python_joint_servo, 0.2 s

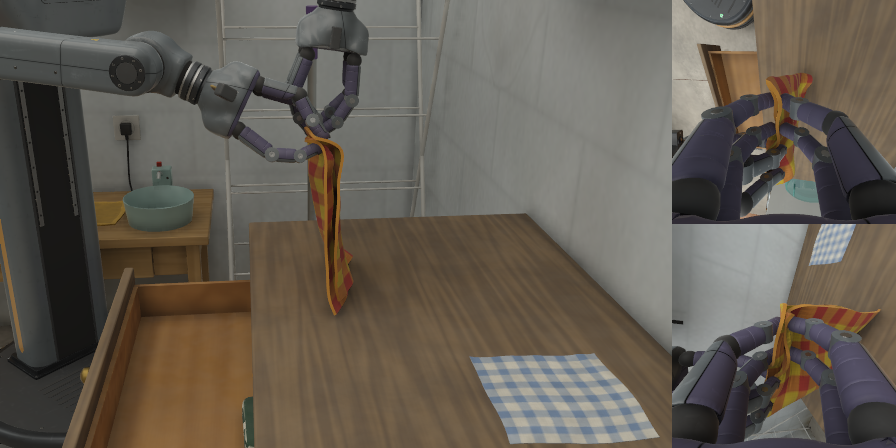R joints 59 49 -70 87 -110 19 -21, 813 -73 1031, 75 52 -42, -11 -53 -84, 2, tips 22 -8 176, 22 13 176, -22 10 176, -22 -11 176. L joints 87 8 -85 34 -88 91 71, 765 -1 1035, -8 -11 -99, 71 69 -13, 1, tips 22 1 175, 22 -19 176, -22 -18 177, -22 3 176. Torso joints 705. Camera 1467 -866 1314, -57 73 -38, 79 62 1
right.servo_j([1.035, 0.862, -1.230, 1.513, -1.914, 0.332, -0.371])
right.gripper.move(0.002)
right.move_thumb(0.022, -0.008, 0.176)
right.move_index(0.022, 0.013, 0.176)
right.move_middle(-0.022, 0.010, 0.176)
right.move_ring(-0.022, -0.011, 0.176)
left.servo_j([1.510, 0.132, -1.487, 0.597, -1.536, 1.585, 1.237])
left.gripper.move(0.001)
left.move_thumb(0.022, 0.001, 0.175)
left.move_index(0.022, -0.019, 0.176)
left.move_middle(-0.022, -0.018, 0.177)
left.move_ring(-0.022, 0.003, 0.176)
torso.move(0.705)

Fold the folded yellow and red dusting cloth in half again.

right.servo_j([1.034, 0.868, -1.235, 1.515, -1.896, 0.325, -0.393])
right.gripper.move(0.000)
right.move_thumb(0.022, 0.027, 0.154)
right.move_index(0.022, -0.035, 0.143)
right.move_middle(-0.022, -0.038, 0.142)
right.move_ring(-0.022, 0.037, 0.142)
left.servo_j([1.510, 0.133, -1.489, 0.598, -1.539, 1.584, 1.244])
left.gripper.move(0.000)
left.move_thumb(0.023, -0.031, 0.152)
left.move_index(0.022, 0.030, 0.144)
left.move_middle(-0.022, 0.033, 0.144)
left.move_ring(-0.022, -0.044, 0.139)
